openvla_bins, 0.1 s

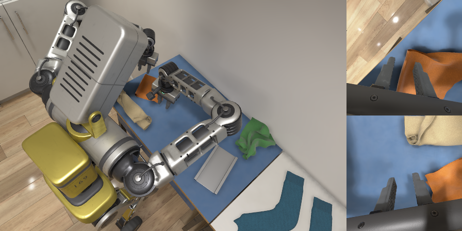R -41 -52 1042, -12 51 85, -83 -53 19, 30. L -147 -232 1203, -19 48 85, 93 36 0, 34. Base. Camera 1789, 11 -52 -85

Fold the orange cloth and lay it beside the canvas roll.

139 134 122 127 131 133 70 131 127 124 128 130 130 84 128 128 128
